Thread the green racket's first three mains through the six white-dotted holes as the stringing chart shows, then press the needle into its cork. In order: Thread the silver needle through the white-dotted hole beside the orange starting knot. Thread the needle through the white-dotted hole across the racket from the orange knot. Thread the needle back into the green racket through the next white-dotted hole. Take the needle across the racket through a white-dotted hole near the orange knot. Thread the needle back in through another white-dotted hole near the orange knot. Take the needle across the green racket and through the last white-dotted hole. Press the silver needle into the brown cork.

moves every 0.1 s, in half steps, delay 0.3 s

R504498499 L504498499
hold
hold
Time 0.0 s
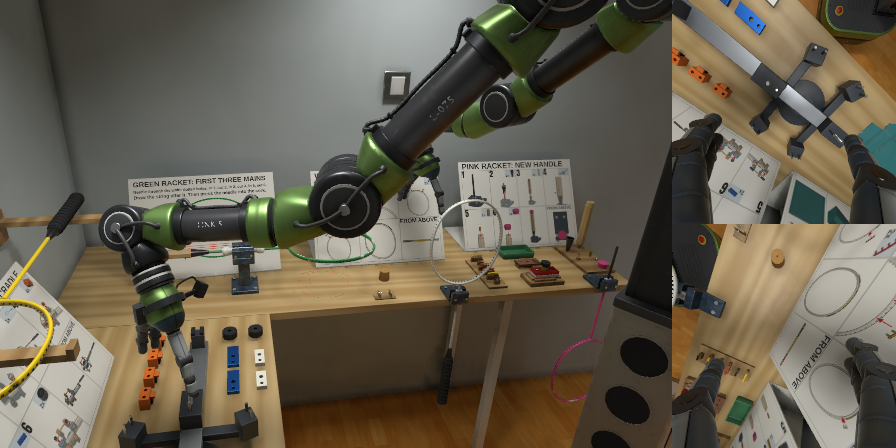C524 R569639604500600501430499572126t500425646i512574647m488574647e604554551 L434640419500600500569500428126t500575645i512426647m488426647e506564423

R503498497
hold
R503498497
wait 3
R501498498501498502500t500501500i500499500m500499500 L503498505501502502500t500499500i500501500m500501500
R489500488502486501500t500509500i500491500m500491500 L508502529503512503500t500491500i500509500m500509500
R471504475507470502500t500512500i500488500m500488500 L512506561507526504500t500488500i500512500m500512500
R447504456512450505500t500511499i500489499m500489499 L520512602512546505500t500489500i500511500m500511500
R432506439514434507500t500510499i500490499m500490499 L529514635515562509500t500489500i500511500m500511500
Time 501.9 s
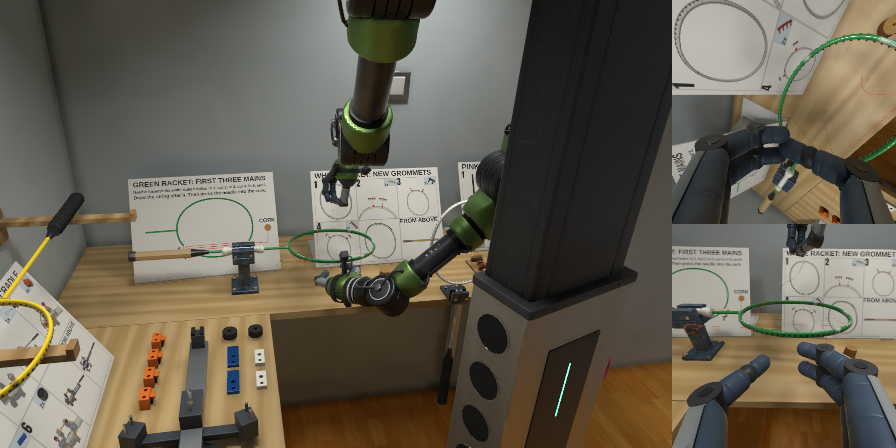C524 R504659531482524595597490521029t500476645i512522646m488522646e589580491 L501633587467591527541539417000t500504628i512496630m488496631e515565500

hold
hold
hold
L492500494501498498500
L480500489501492496500
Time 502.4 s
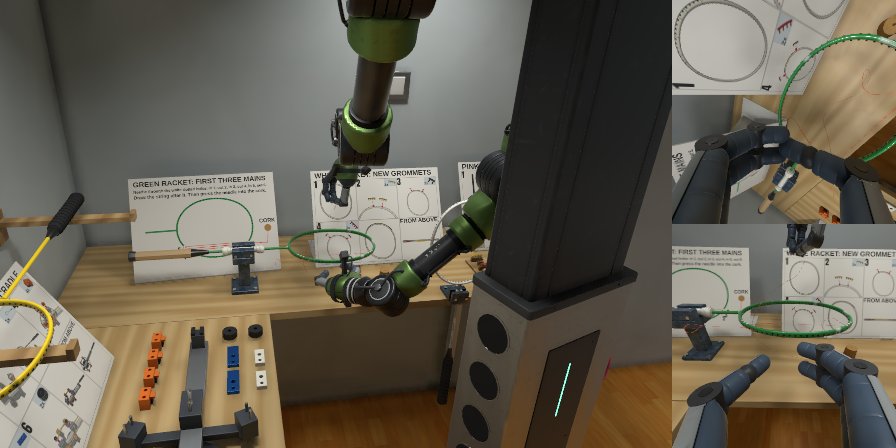C524 R504659531482524595597490521029t500476645i512522646m488522646e589580491 L501633587467591527541539417000t500504628i512496630m488496631e515565500

L466500482502486493500
L455498477502482491500
L448500474501480489500
L443502473501478487500
L445506473503476487500
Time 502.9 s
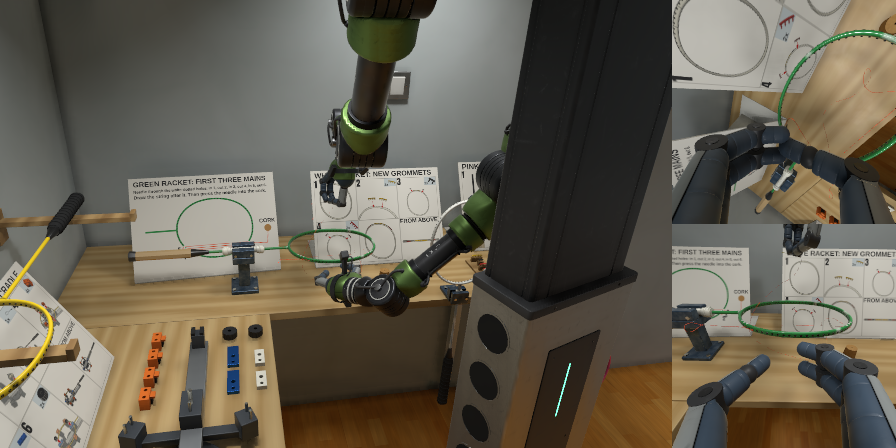C524 R504659531482524595597490521029t500476645i512522646m488522646e589580491 L498633586468591526544539419000t500504628i512496630m488496631e514565499

L446512468503474487500
L454520465501476489500
L461528461500478492500
L472534462500480492500
L480538464498482494500
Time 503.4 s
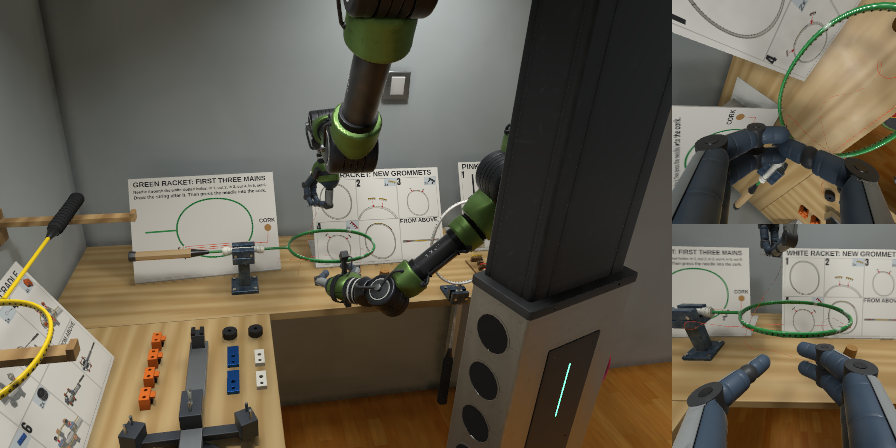C524 R504659531482524595597489521029t500476645i512522646m488522646e589580491 L488634581472593523559535427000t500504628i512496630m488496631e508567495

L485540467498482494500
L488538468498484494500
L489530474501486496500
L493524479501490496500
L496516485499494498500
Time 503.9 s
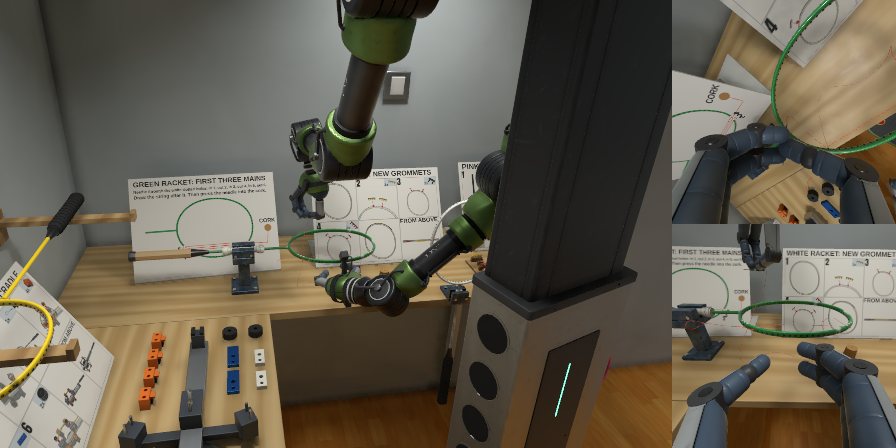C524 R504659531482524595597489521029t500476645i512522646m488522646e589580492 L482640575474595519569532435000t500504628i512496630m488496631e505570491

hold
hold
hold
hold
hold
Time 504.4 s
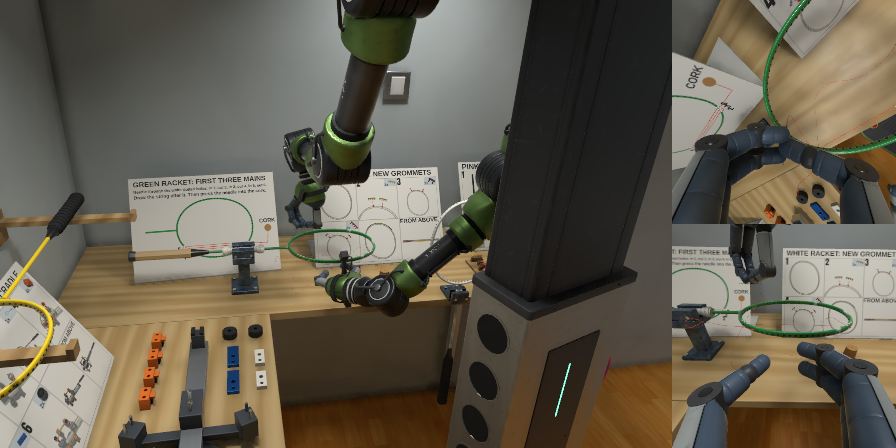C524 R504659531482524595597489521029t500476645i512522646m488522646e589580491 L480646570476596517575530441000t500504628i512496630m488496631e504571489

hold
hold
hold
hold
hold
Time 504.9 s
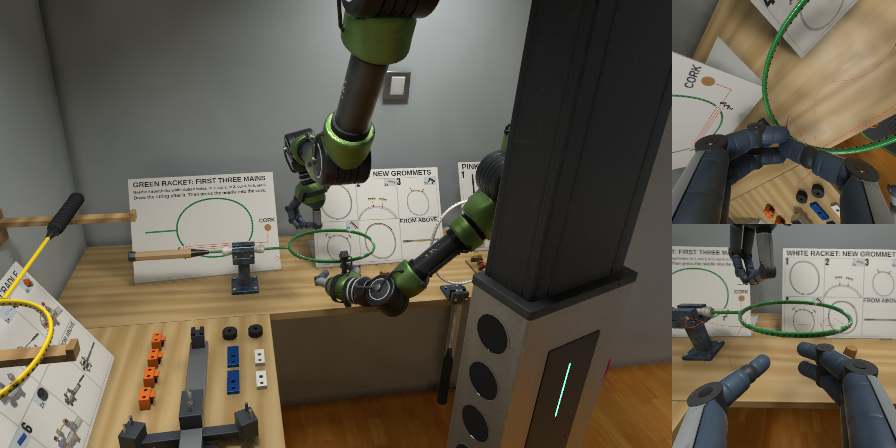C524 R504659531482524595597489521029t500476645i512522646m488522646e589580491 L480646570476596517575529441000t500504628i512496630m488496631e504571489

hold
hold
hold
hold
hold
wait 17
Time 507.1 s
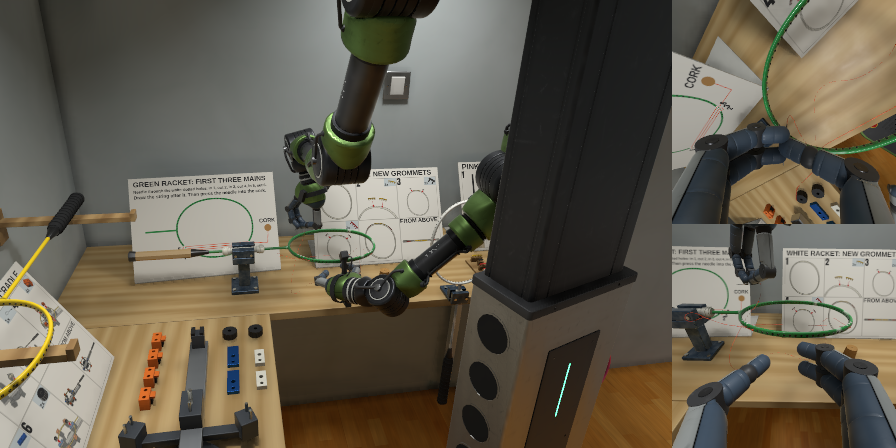C524 R504659531482524595597489521029t500476645i512522646m488522646e589580491 L480646570476596517575529441000t500504628i512496630m488496631e504571489

hold
hold
hold
hold
hold
hold
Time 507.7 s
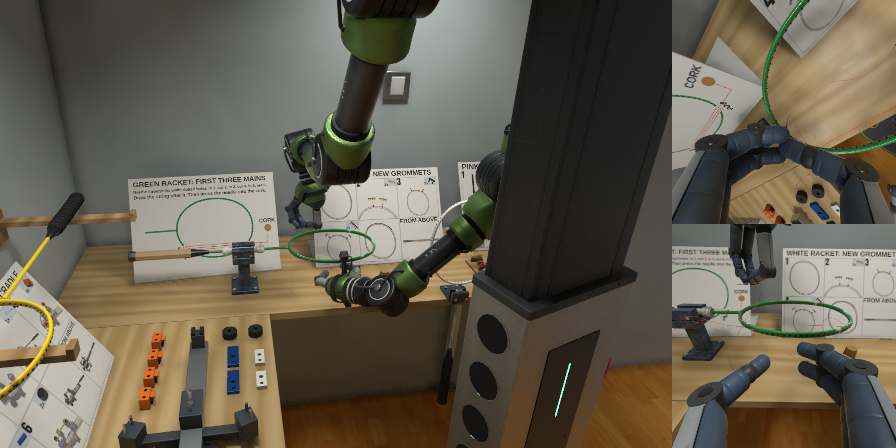C524 R504659531482524595597489521029t500476645i512522646m488522646e589580491 L480646570476596517575529441000t500504628i512496630m488496631e504571489

hold
hold
hold
hold
hold
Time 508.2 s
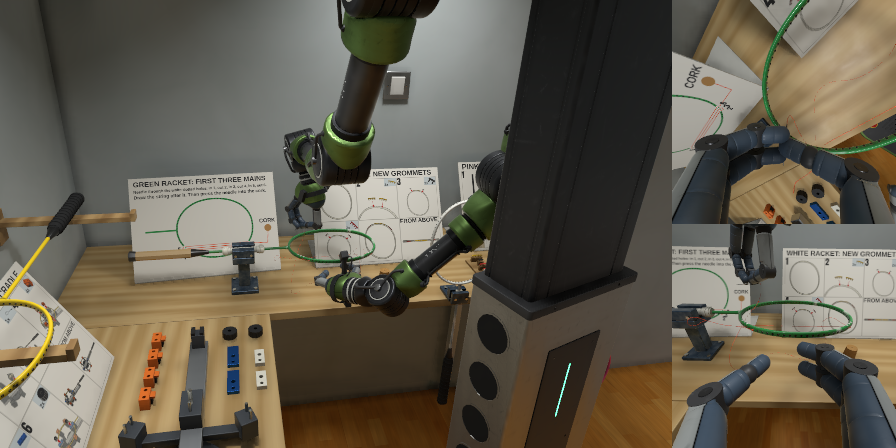C524 R504659531482524595597489521029t500476645i512522646m488522646e589580491 L480646570476596517575529441000t500504628i512496630m488496631e504571489

hold
hold
hold
hold
hold
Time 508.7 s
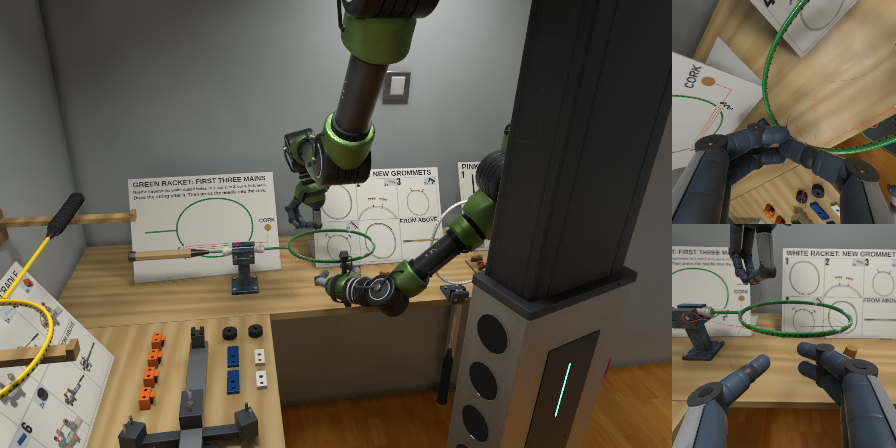C524 R504659531482524595597489521029t500476645i512522646m488522646e589580491 L480646570476596517575529441000t500504628i512496630m488496631e504571489

hold
hold
hold
hold
hold
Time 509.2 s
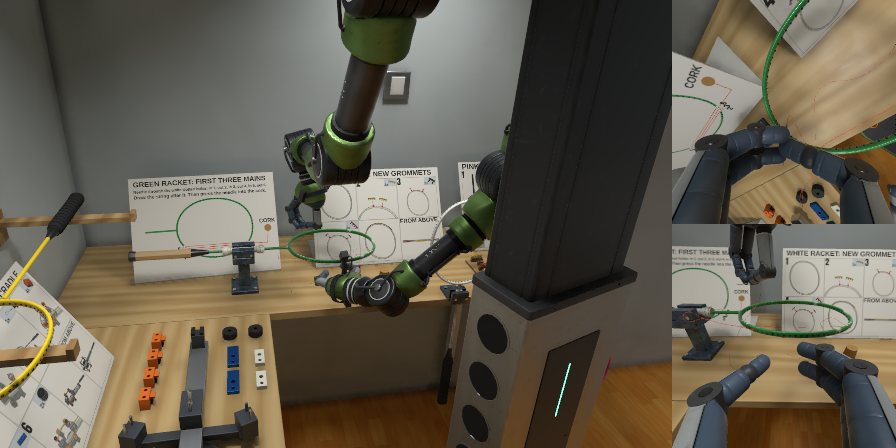C524 R504659531482524595597489521029t500476645i512522646m488522646e589580491 L480646570476596517575529441000t500504628i512496630m488496631e504571489

hold
hold
hold
hold
hold
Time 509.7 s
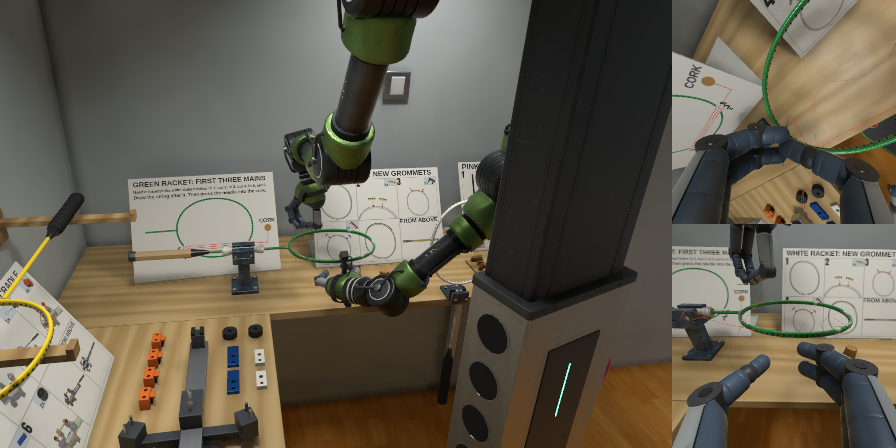C524 R504659531482524595597489521029t500476645i512522646m488522646e589580491 L480646570476596517575529441000t500504628i512496630m488496631e504571489

hold
L508504498
L516510498499500498500
L528520495
L534526495499500496500
L537534492499500496500
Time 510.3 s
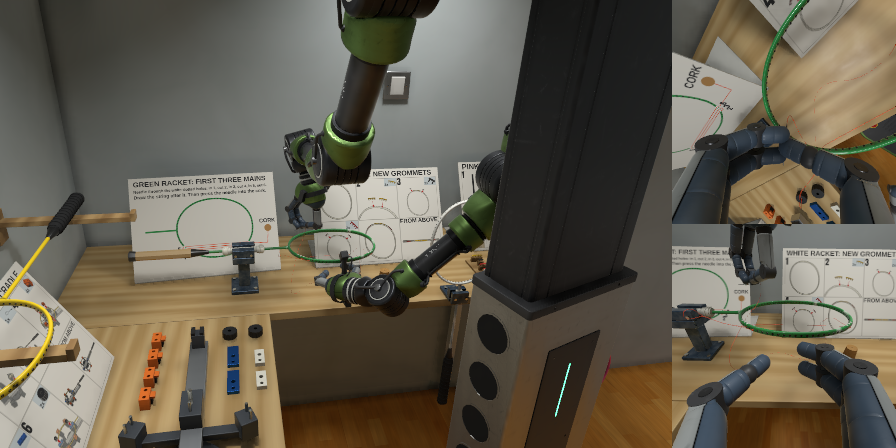C524 R504659531482524595597489521029t500476645i512522646m488522646e589580491 L480646570476596517575529441000t500504628i512496630m488496631e504571489

L535540493497498497500
L531544492
L523544492499500498500
L514542490
L507536488
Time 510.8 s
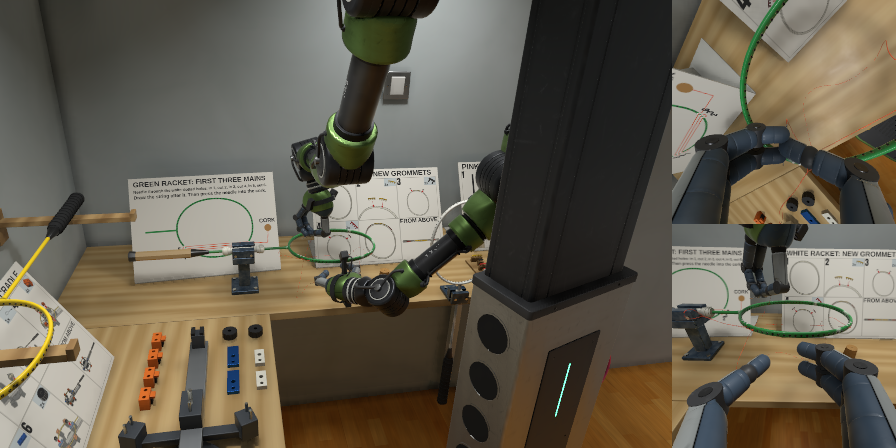C524 R504659531482524595597489521029t500476645i512522646m488522646e589580491 L486653569478596515576527441000t500504628i512496630m488496631e506571489

L500528484
L497520480
L493514481
L494506485
L496502491
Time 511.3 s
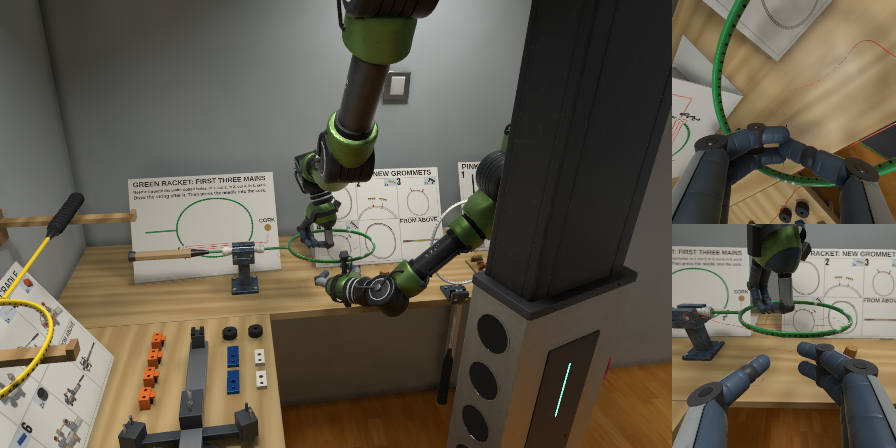C524 R504659531482524595597489521029t500476645i512522646m488522646e589580492 L488660567478596515576526441000t500504628i512496630m488496631e506570490

hold
hold
hold
hold
hold
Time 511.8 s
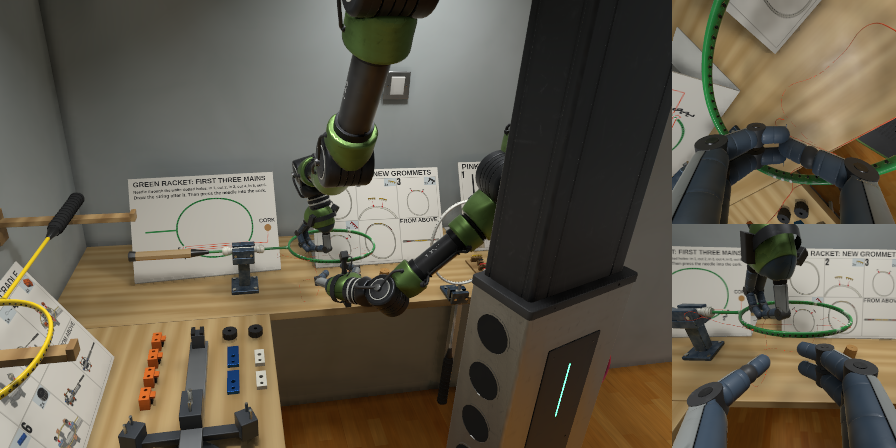C524 R504659531482524595597489521029t500476645i512522646m488522646e589580492 L487661565479596516576526441000t500504628i512496630m488496631e506572488

hold
hold
hold
hold
hold
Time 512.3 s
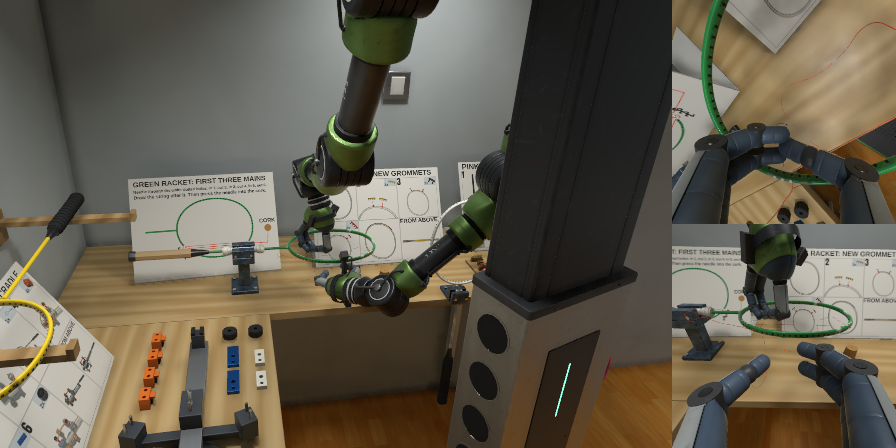C524 R504659531482524595597489521029t500476645i512522646m488522646e589580492 L487662565478596515576526441000t500504628i512496630m488496631e506572488

L501498496500494500500
L498498494500490500500
L497500490498490501500
L497500490
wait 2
L501498496
hold
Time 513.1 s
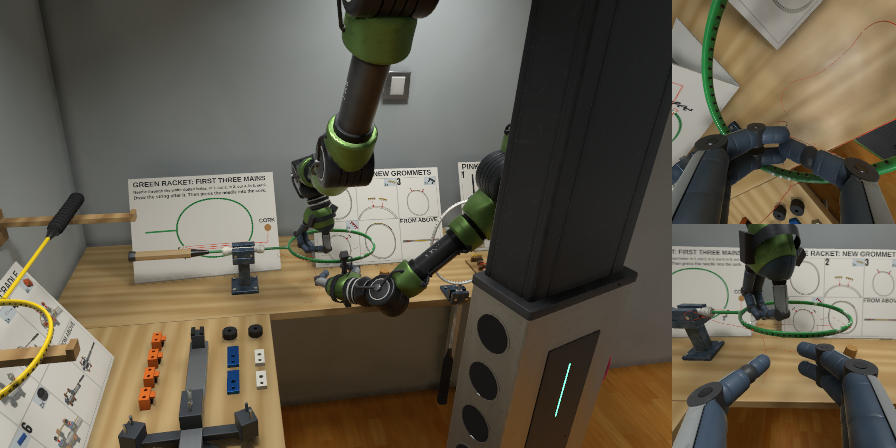C524 R504659531482524595597489521029t500476645i512522646m488522646e589580491 L486662564478597514579526444000t500504628i512496630m488496631e506572488

hold
hold
hold
hold
hold
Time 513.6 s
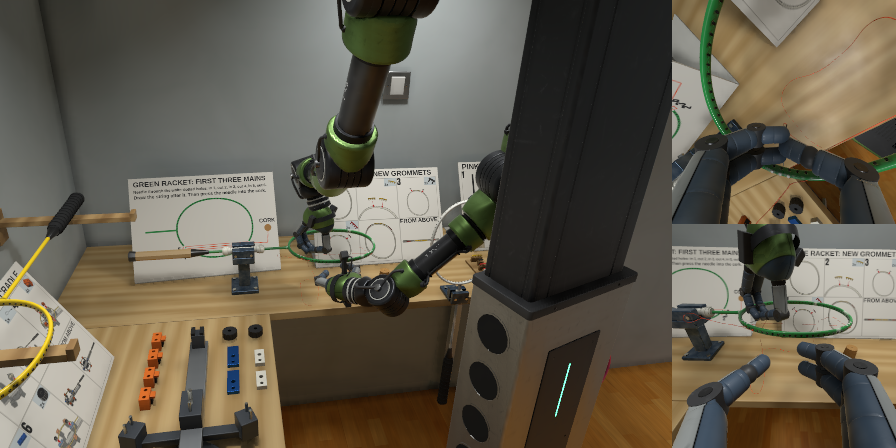C524 R504659531482524595597489521029t500476645i512522646m488522646e589580492 L486662564478597513579526444000t500504628i512496630m488496631e506572487

hold
hold
hold
hold
hold
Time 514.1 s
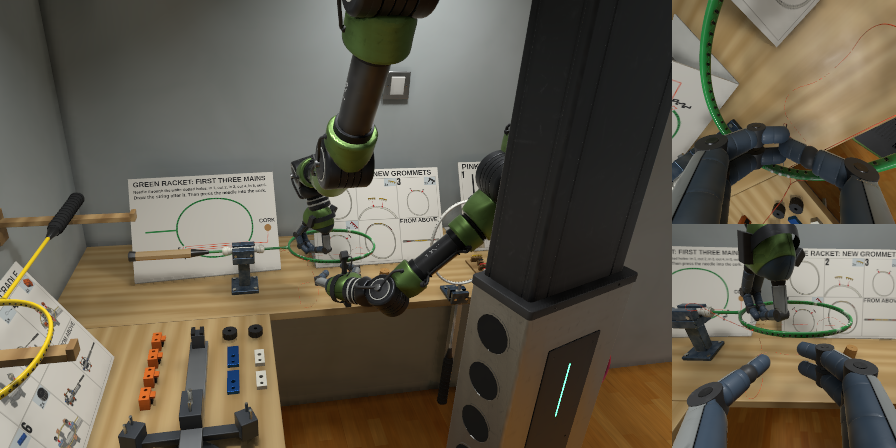C524 R504659531482524595597489521029t500476645i512522646m488522646e589580492 L486662564478597513579526444000t500504628i512496630m488496631e506572487

hold
hold
hold
hold
L500498500
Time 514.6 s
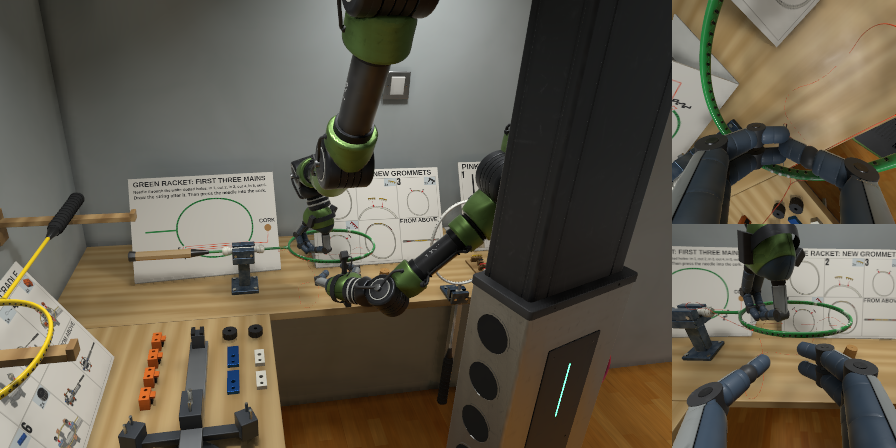C524 R504659531482524595597489521029t500476645i512522646m488522646e589580492 L486662564478597513579526444000t500504628i512496630m488496631e506572487

L498500499
hold
L498500499
hold
hold
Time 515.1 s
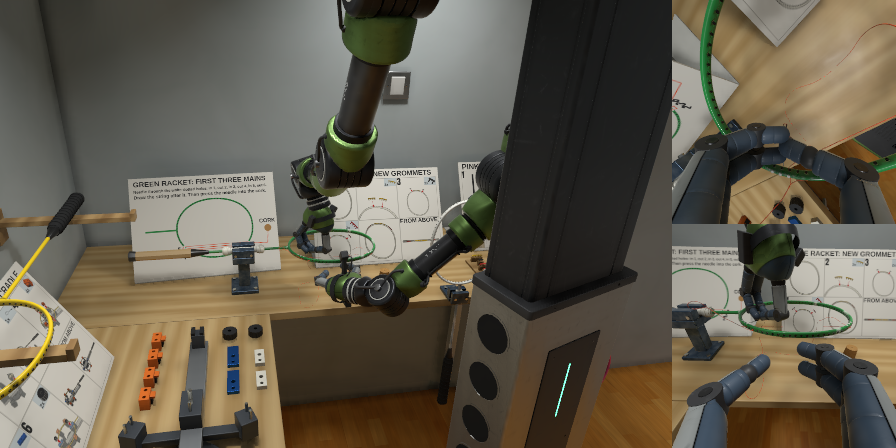C524 R504659531482524595597489521029t500476645i512522646m488522646e589580492 L486662564478597513579526444000t500504628i512496630m488496631e506572487

hold
hold
hold
hold
hold
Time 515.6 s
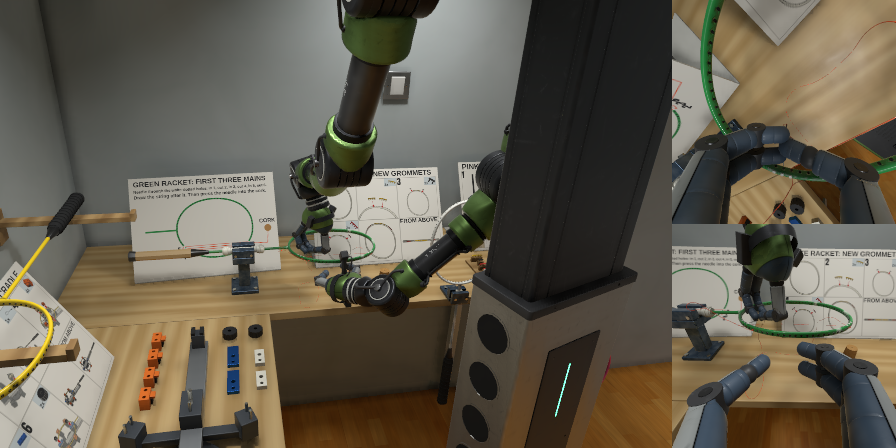C524 R504659531482524595597489521029t500476645i512522646m488522646e589580492 L485662564478597513579526444000t500504628i512496630m488496631e506572488

L501498498
hold
L501498496
L499498496
hold
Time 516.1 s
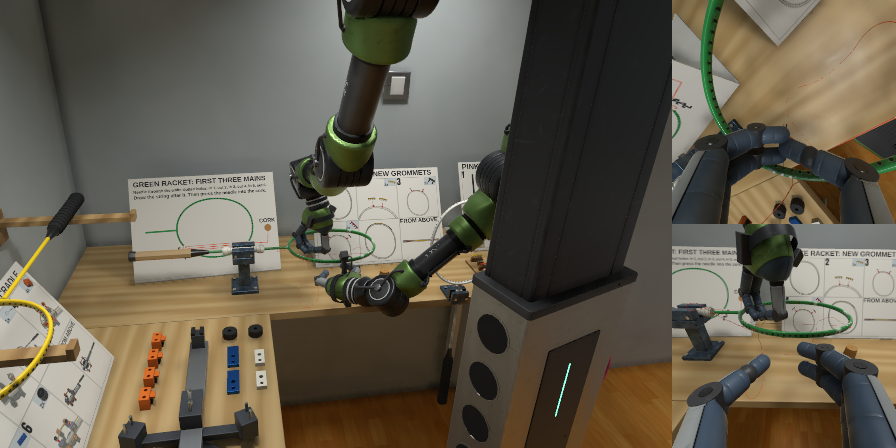C524 R504659531482524595597489521029t500476645i512522646m488522646e589580492 L485662564478597513579526444000t500504628i512496630m488496631e506572488

hold
hold
L501498498
hold
hold
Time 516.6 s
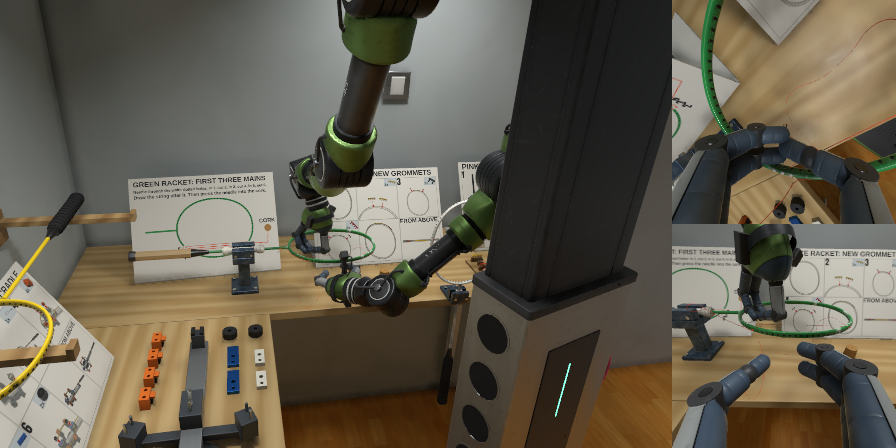C524 R504659531482524595597489521029t500476645i512522646m488522646e589580492 L485662563478597513579526444000t500504628i512496630m488496631e506572487

hold
L501500498
hold
hold
L501498496
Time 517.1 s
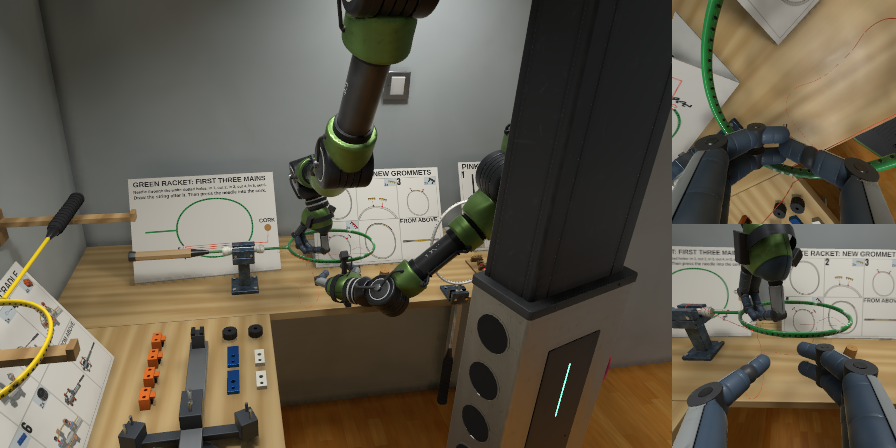C524 R504659531482524595597489521029t500476645i512522646m488522646e589580492 L485662563478597513579526444000t500504628i512496630m488496631e506572487

hold
hold
L501498496
L499496496
L498496494
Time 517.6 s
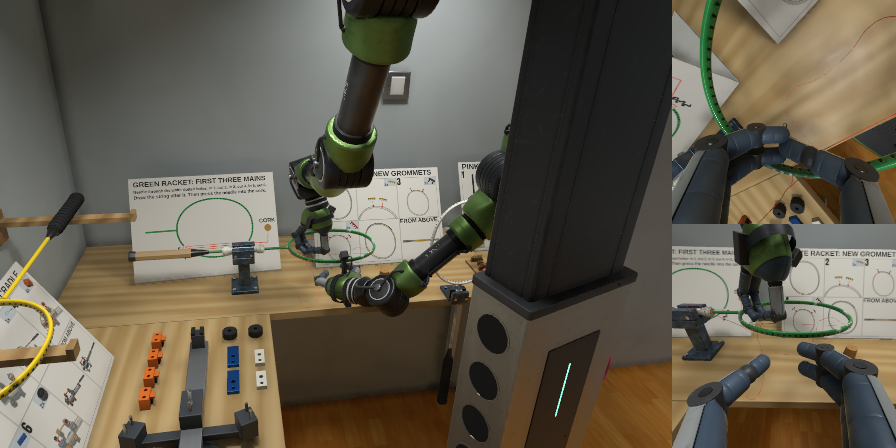C524 R504659531482524595597489521029t500476645i512522646m488522646e589580492 L485662563478597513579526444000t500504628i512496630m488496631e506572487

hold
L502498499
hold
hold
hold
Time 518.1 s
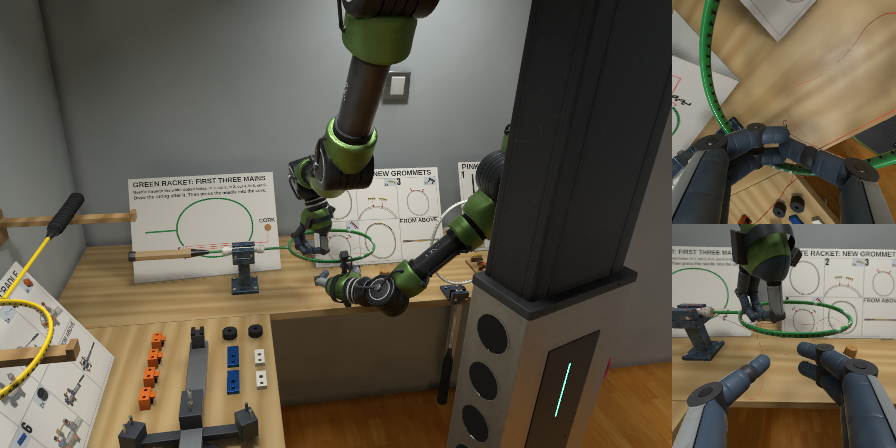C524 R504659531482524595597489521029t500476645i512522646m488522646e589580492 L485662562478597513579526444000t500504628i512496630m488496631e506573486

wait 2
L501498498
hold
L501498496
hold
L501498496
L501498496
L500498494
L498498494
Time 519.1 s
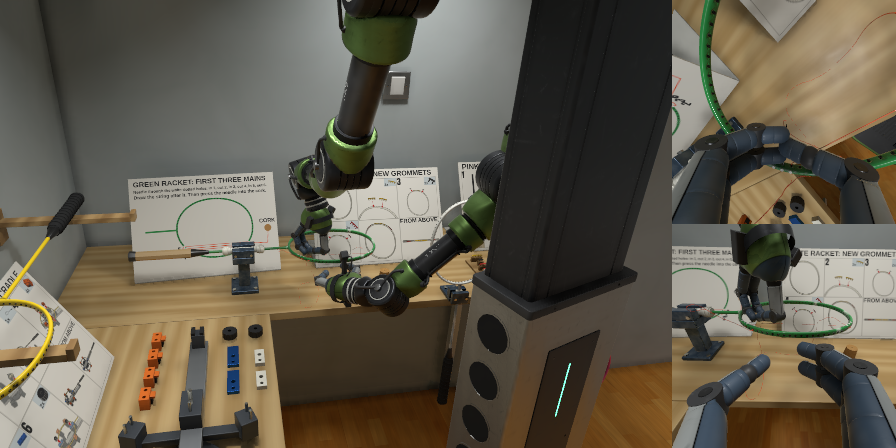C524 R504659531482524595597489521029t500476645i512522646m488522646e589580492 L485662562478597513579526444000t500504628i512496630m488496631e506573486

L498498492
L496498493
hold
L498498492
L498498492
L498498492
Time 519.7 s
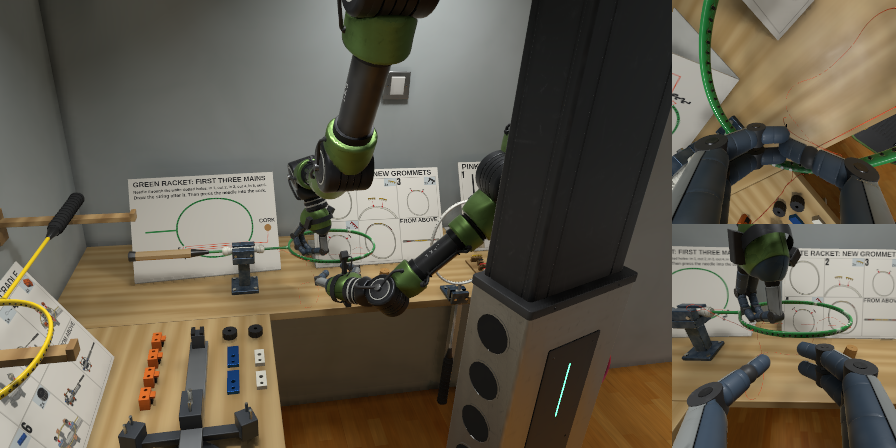C524 R504659531482524595597489521029t500476645i512522646m488522646e589580491 L484662562478597514579526444000t500504628i512496630m488496631e506573485

L498498492
hold
hold
L499498496
L501498498
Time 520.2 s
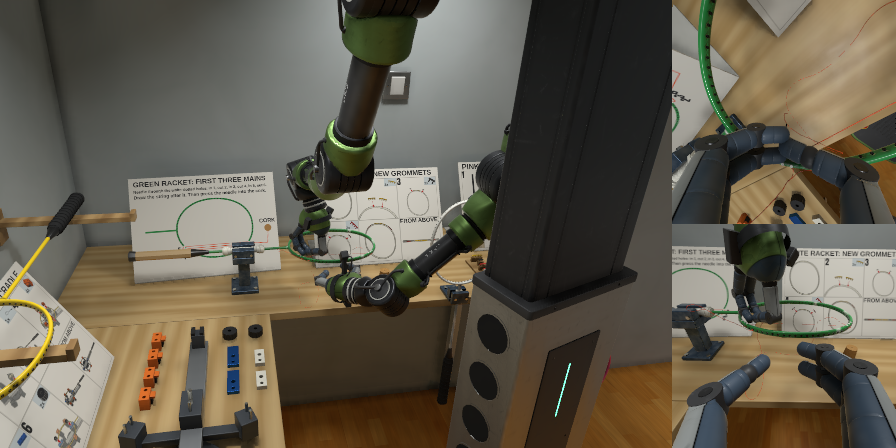C524 R504659531482524595597489521029t500476645i512522646m488522646e589580492 L483662561478597514579526444000t500504628i512496630m488496631e506574484

hold
hold
hold
hold
hold
Li500502499m500502498
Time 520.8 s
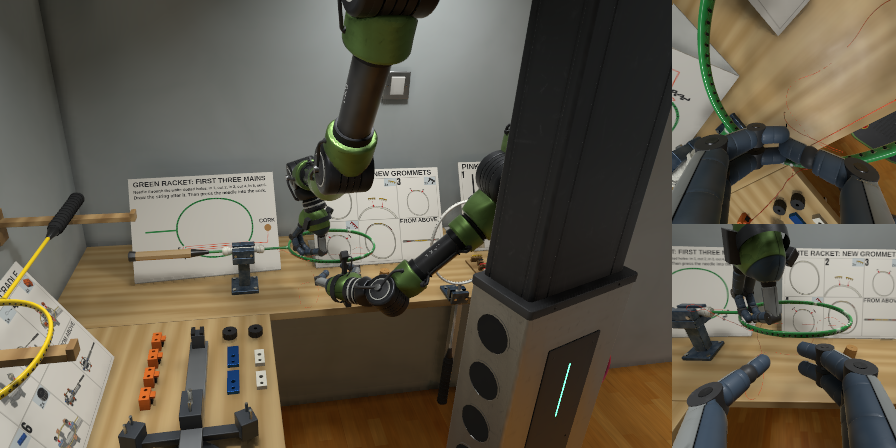C524 R504659531482524595597489521029t500476645i512522646m488522646e589580491 L483662561478597513579526444000t500504628i512496630m488496631e506574484

Lt500501500i500499499m500499499
Lt500506501i500495500m500495500
Lt500508501i500494500m500494500
Li500494500m500495500
L502496499502502499500
L502498499
hold
L502498499500500500500t500501501
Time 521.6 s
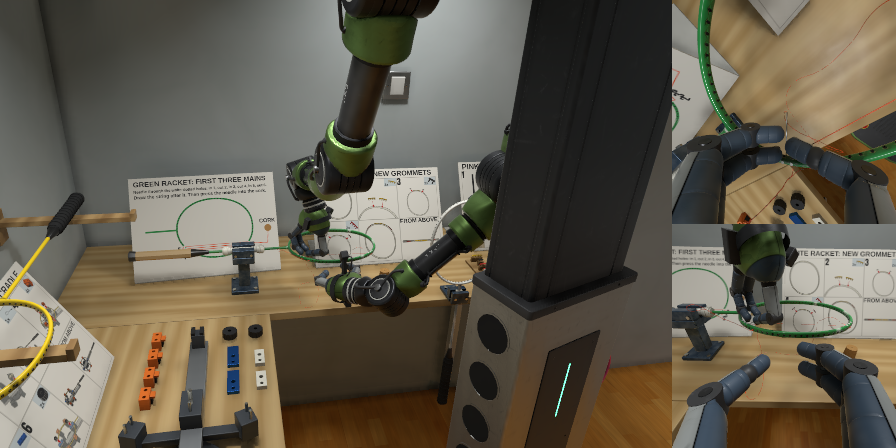C524 R504659531482524595597489521029t500476645i512522646m488522646e589580491 L483662560478597513579526444002t500511629i512491630m488491631e506574484

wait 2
L504494499
L504490499
L504486501
L504482501
L505480503
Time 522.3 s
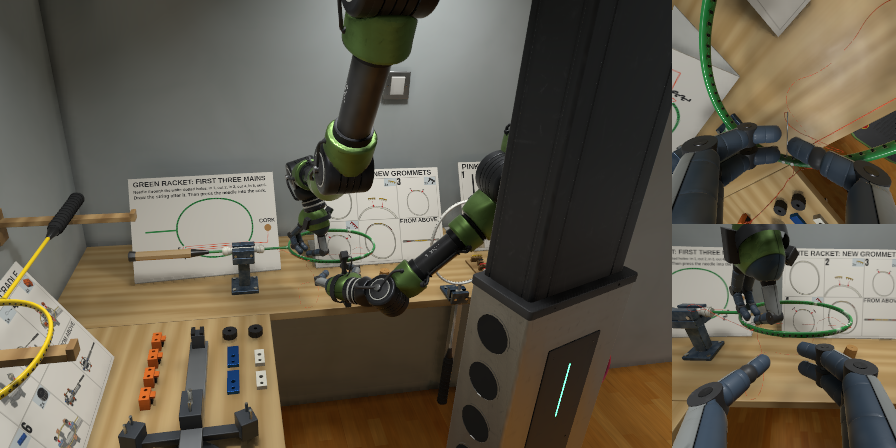C524 R504659531482524595597489521029t500476645i512522646m488522646e589580492 L483662561478597514579526444005t500512630i512489630m488490631e506574484

L505478503
L505476505
L505476505
hold
hold
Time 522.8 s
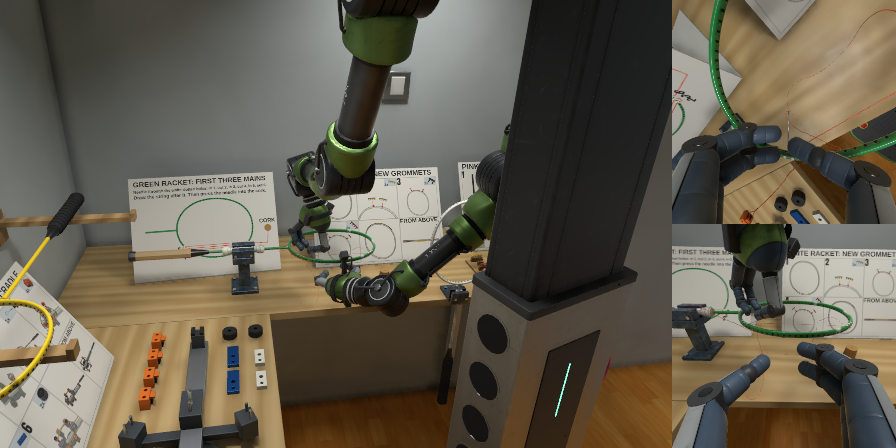C524 R504659531482524595597489521029t500476645i512522646m488522646e589580492 L484659561478597514579526444006t500512630i512489630m488490631e506574483

hold
hold
L504504501500496500500t500502499i500498500m500497500
L509510502500490500500t500503499i500497500m500496500
L511514503500486500500
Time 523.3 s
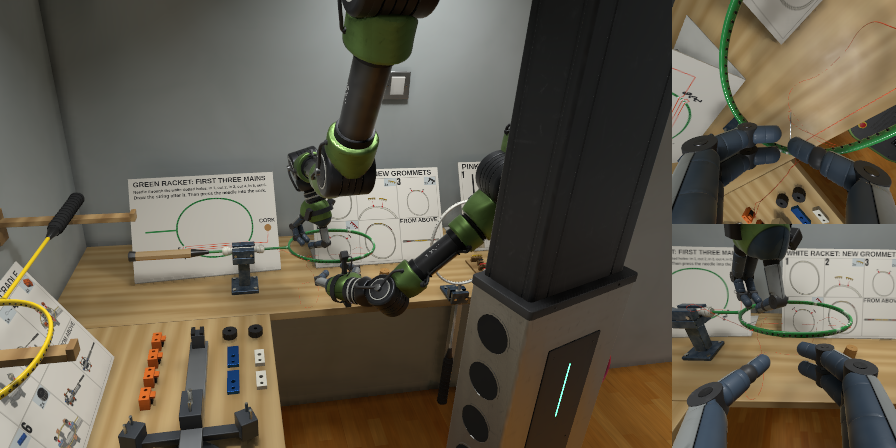C524 R504659531482524595597489521029t500476645i512522646m488522646e589580492 L484656562478597514578526444006t500512630i512489630m488490631e506574483

L511514503501486502500t500501500
L507512502
L505508503500494500500
hold
hold
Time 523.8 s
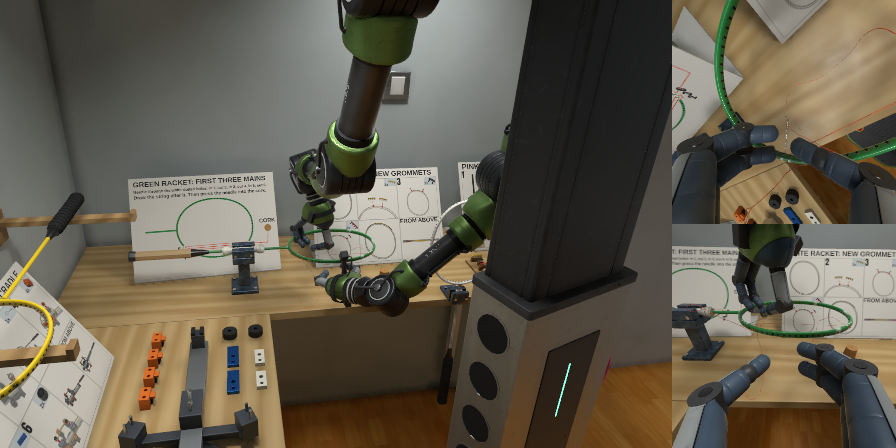C524 R504659531482524595597489521029t500476645i512522646m488522646e589580492 L485658562477596512582526449012t500515629i512486630m488486631e507574484

hold
hold
L499504498
L499508498
L498512499501498502500
L498514501
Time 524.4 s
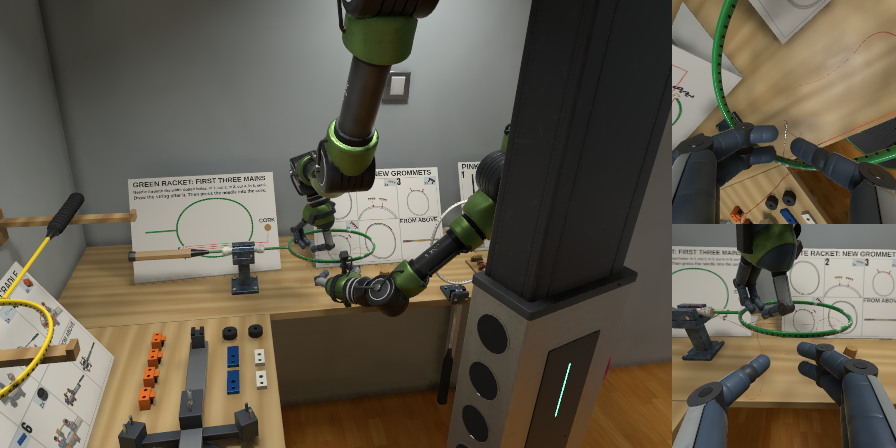C524 R504659531482524595597489521029t500476645i512522646m488522646e589580492 L486659563477597512583526451012t500515629i512486630m488486631e506573485

L500514500
L500512500
L499510498
L498508499
hold
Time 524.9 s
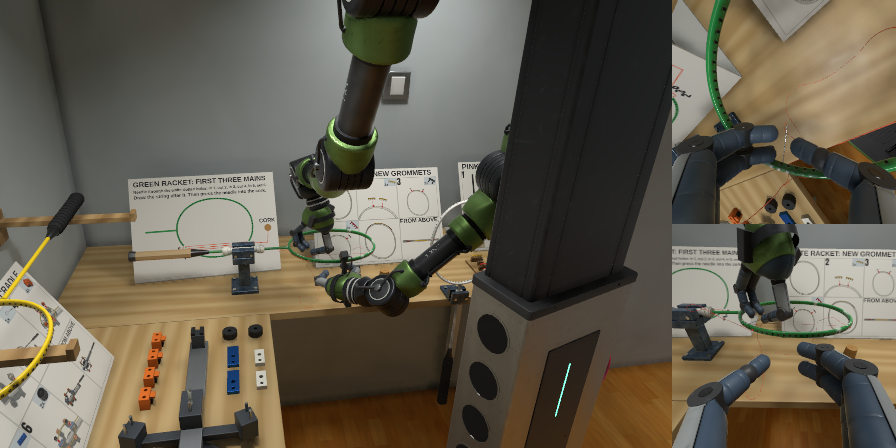C524 R504659531482524595597489521029t500476645i512522646m488522646e589580492 L485662563476596512583527451012t500515629i512486630m488486631e506573486

hold
hold
Lt500501501
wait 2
L502500499
L504498501
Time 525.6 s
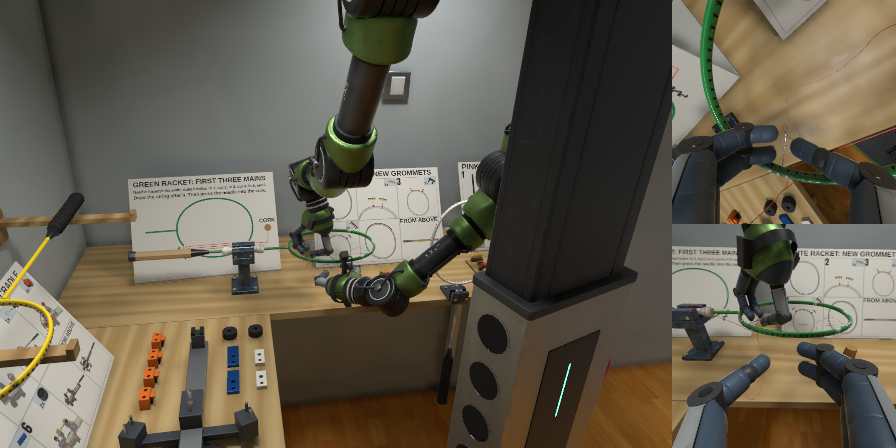C524 R504659531482524595597489521029t500476645i512522646m488522646e589580492 L485663563476596512583526451012t500515629i512486630m488486631e506572487

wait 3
Lt500496500i500504500m500504500
Lt500495500i500505500m500505500
Lt500495500m500505500
Lt500495500i500505500m500505500
Lt500495500i500505500m500505500
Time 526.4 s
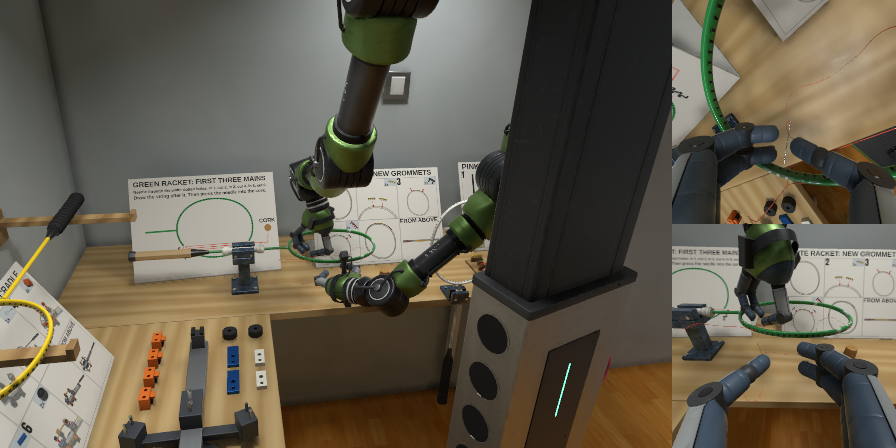C524 R504659531482524595597489521029t500476645i512522646m488522646e589580492 L485663563476596512583526451011t500515630i512487630m488487631e506572487

Lt500495500i500505500m500505500
Lt500495500i500505500m500505500
Lt500495500i500505500m500505500
Lt500499499i500501499m500501499
Lt500496497i500503498m500503498
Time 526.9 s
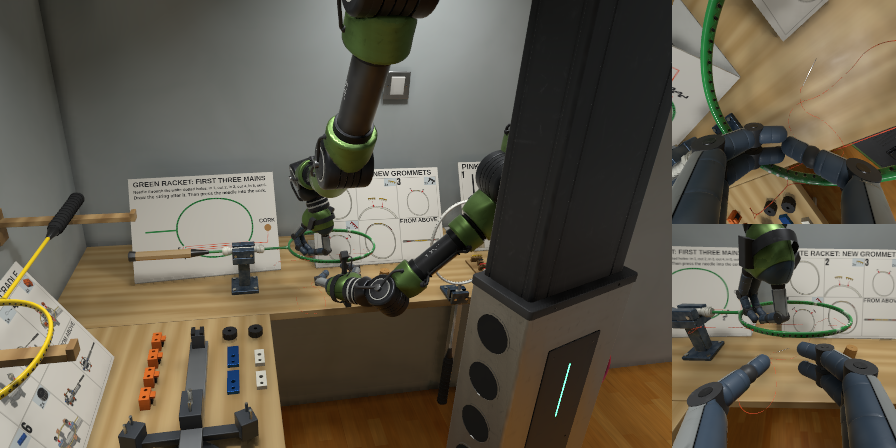C524 R504659531482524595597489521029t500476645i512522646m488522646e589580492 L485663563476596512583527451000t500506630i512495631m488495631e506572487

Lt500494496i500504497m500505497
hold
Li500504498
hold
hold
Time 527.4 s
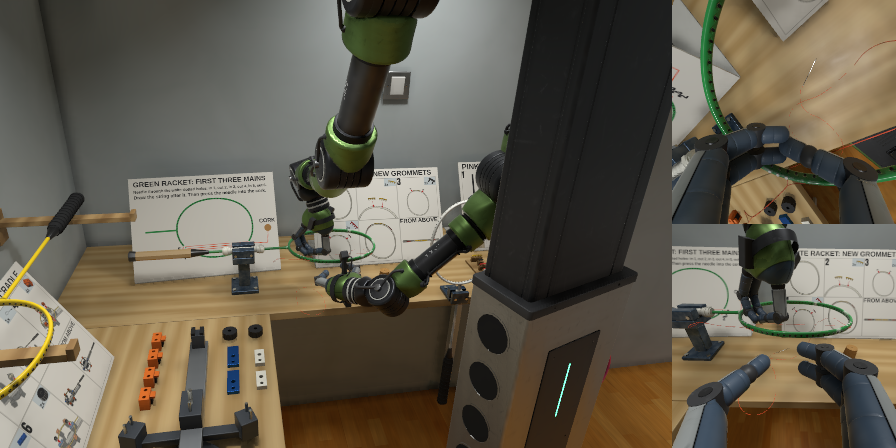C524 R504659531482524595597489521029t500476645i512522646m488522646e589580492 L485663563476596512583527451000t500504630i512496631m488496631e506572487

Lt500502500i500499500m500499500
hold
Lt500501500
Lt500493497i500505498m500505498
Lt500493497
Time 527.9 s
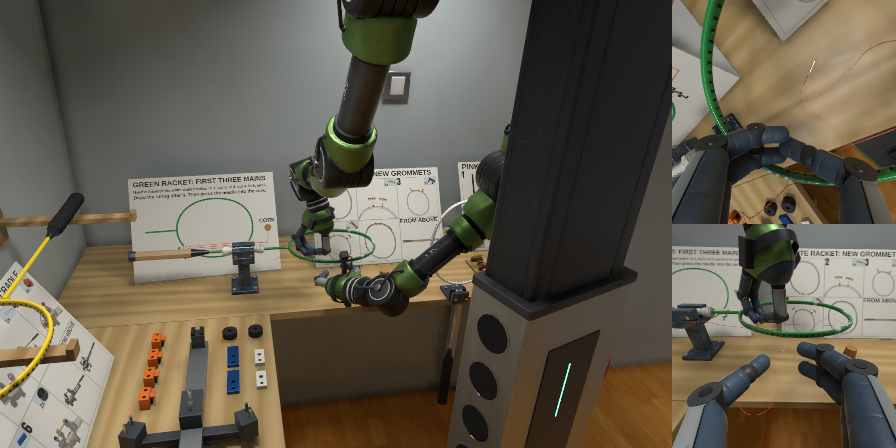C524 R504659531482524595597489521029t500476645i512522646m488522646e589580492 L485663563476596512583527451000t500505630i512496631m488496631e506572487

hold
hold
hold
Lt500502500i500499500m500499500
hold
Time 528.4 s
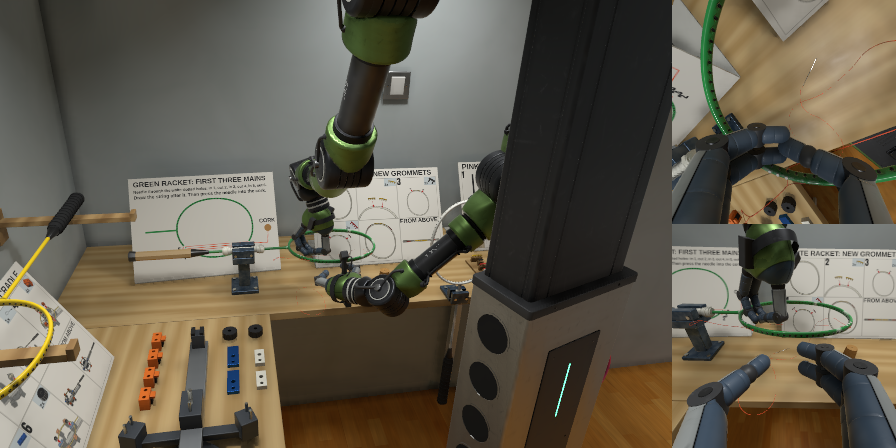C524 R504659531482524595597489521029t500476645i512522646m488522646e589580492 L485663563476596512583527451000t500503630i512497631m488497631e506572487

hold
Lt500494497i500505498m500505498
hold
Lt500494497i500504498m500504498
hold
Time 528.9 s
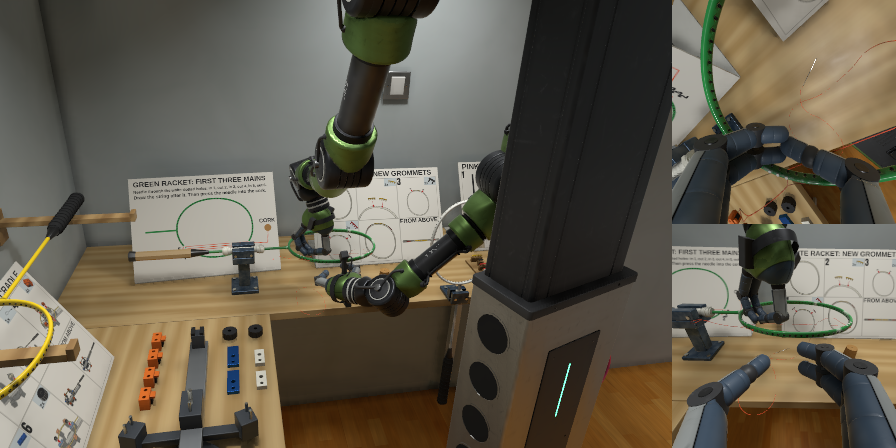C524 R504659531482524595597489521029t500476645i512522646m488522646e589580492 L485663563476596512583527451000t500505630i512496631m488496631e506572487

hold
hold
Lt500502500i500499500m500499499
hold
hold
Lt500494497i500504498m500505498
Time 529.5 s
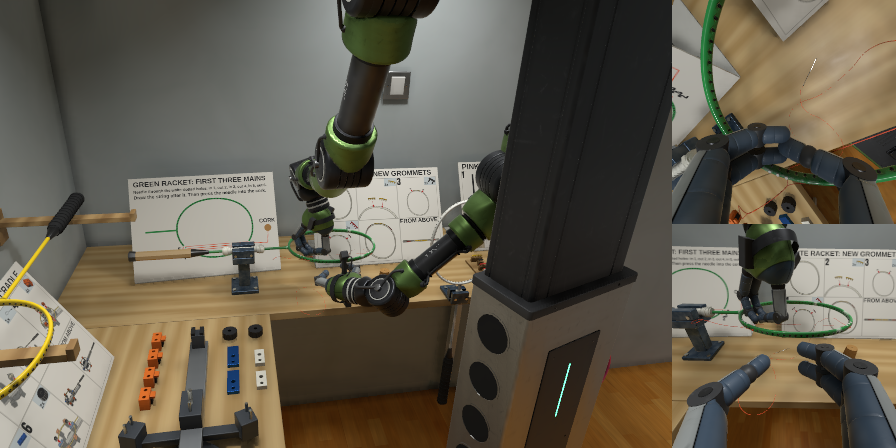C524 R504659531482524595597489521029t500476645i512522646m488522646e589580492 L485663563476596512583527451000t500503629i512497631m488497631e506572487

hold
Li500504498
hold
Lt500502500i500499500m500499500
hold
